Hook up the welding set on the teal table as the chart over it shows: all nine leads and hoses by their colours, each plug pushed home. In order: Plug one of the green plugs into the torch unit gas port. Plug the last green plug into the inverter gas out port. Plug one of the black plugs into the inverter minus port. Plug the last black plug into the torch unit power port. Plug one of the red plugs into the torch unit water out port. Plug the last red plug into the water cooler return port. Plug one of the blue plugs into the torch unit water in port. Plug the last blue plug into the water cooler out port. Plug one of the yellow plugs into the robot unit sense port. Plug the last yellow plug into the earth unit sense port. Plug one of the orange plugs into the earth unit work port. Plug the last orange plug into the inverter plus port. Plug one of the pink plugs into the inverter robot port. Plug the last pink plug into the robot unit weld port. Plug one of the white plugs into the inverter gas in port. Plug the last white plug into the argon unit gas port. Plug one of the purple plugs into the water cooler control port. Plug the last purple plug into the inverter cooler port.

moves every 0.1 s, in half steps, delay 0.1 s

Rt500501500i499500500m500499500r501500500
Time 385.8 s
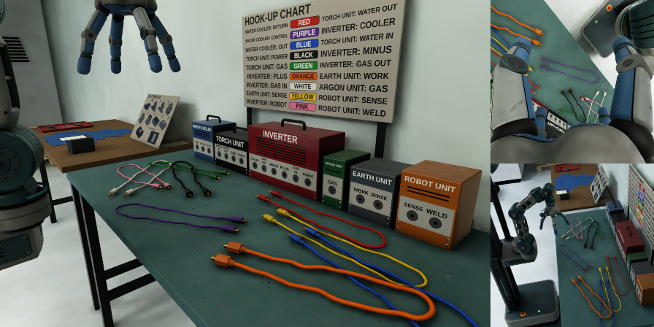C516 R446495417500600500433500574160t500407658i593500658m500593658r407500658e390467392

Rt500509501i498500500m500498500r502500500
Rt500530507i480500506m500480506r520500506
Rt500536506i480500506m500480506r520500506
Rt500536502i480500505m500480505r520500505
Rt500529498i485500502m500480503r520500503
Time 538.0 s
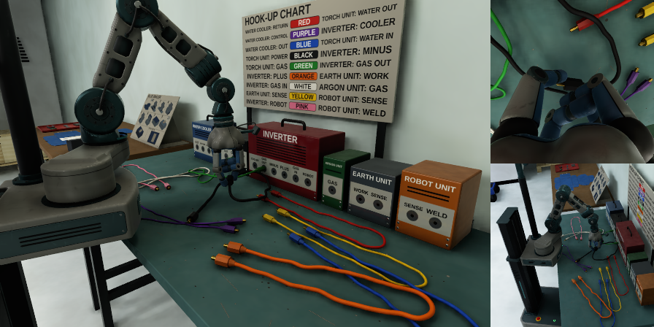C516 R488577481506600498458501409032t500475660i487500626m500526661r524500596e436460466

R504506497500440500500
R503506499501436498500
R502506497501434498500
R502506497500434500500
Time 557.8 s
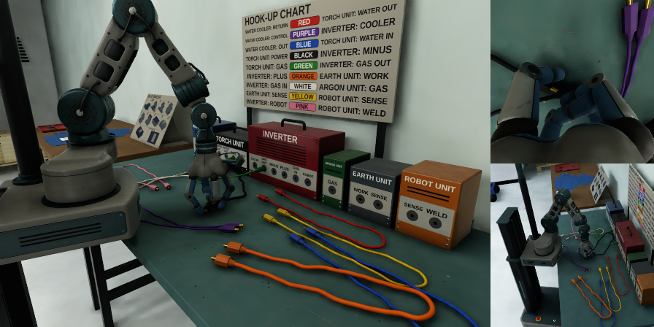C516 R476592462503600494410500456042t500469657i487500626m500531658r524500596e437465462

hold
hold
hold
Rm500499500
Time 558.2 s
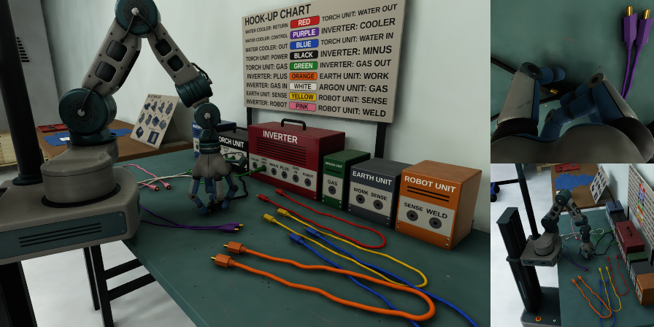C516 R478592462503600494410500456043t500469657i487500626m500531657r524500596e438465461

hold
R496500503500504500500
R493500505500510500500
R489500508500514500500m500500501
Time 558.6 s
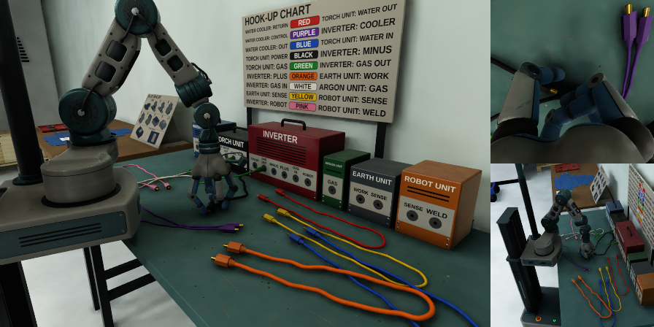C516 R477592462503600493409500459042t500469657i487500626m500531657r524500596e438465462

R487500507500516500500
R490500506500514500500m500499501
hold
hold
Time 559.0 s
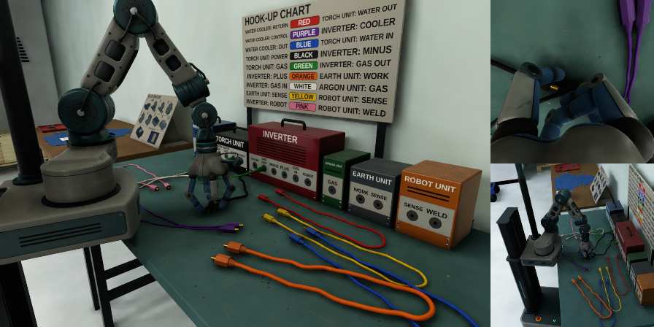C516 R475592464503600493406500467042t500469657i487500626m500530658r524500596e437465462

R500500500m500501499
Rm500502499
Rt500510500m500495499
Rm500495501
Rt500509500m500495501
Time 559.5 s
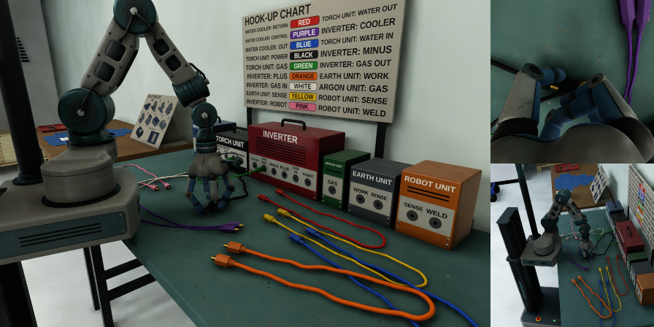C516 R475592464502600493406500467032t500477657i487500626m500527657r524500596e437465462

Rm500495501
Rt500501500m500495500
Rm500495500
Rm500495500
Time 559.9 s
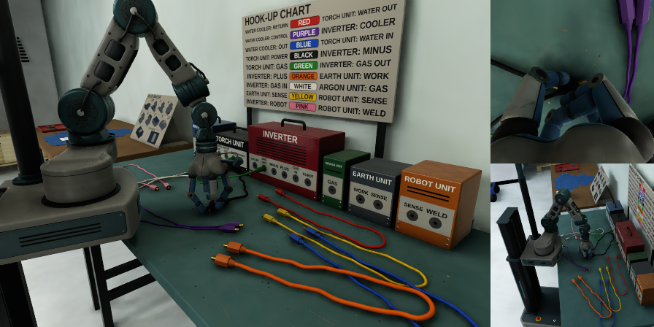C516 R475592464502600493406500467025t500480657i487500626m500523658r524500596e437465462

Rm500495500
Rt500501500m500494500
Rt500502500m500492499
Rt500503499m500490497
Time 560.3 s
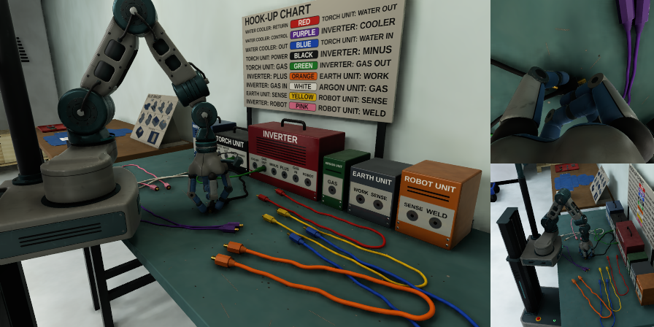C516 R475591463502600493406500467022t500479658i487500626m500520660r524500596e437464462

Rt500504499m500490495
Rt500505498m500493496
Rt500505497m500495497
Rt500506496m500496497
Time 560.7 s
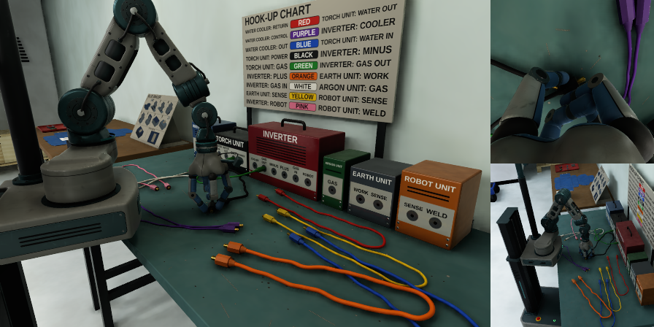C516 R475592464502600493406500467020t500479658i487500626m500518658r524500596e437465462

Rt500511497m500488494
Rt500510499
Rt500508501
Rt500509500
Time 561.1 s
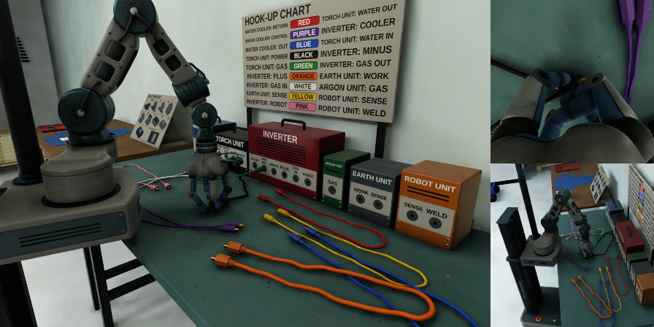C516 R475592464503600493406500467017t500483659i487500626m500519658r524500596e437465462

Rt500510498
Rt500511495
Rt500506495
hold
